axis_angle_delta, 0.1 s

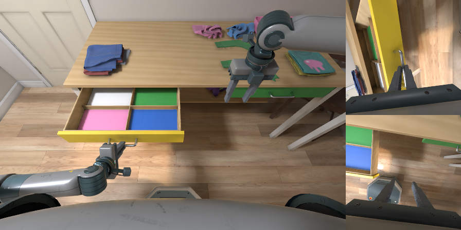R 496 -244 908, 0 0 -100, 1 -100 0, 60. L 392 239 684, 71 -2 -70, -70 0 -71, 12. Base. Head 0 57. Camera 125 -1 1366, 54 0 -84, 0 -100 0

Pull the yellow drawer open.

right position: 0.0 0.0 0.0
left position: -0.9 0.4 -0.1; rotation: 0.94 0.30 -0.14 1.3; gripper: 0.0
base: 0.0 0.0 0.0
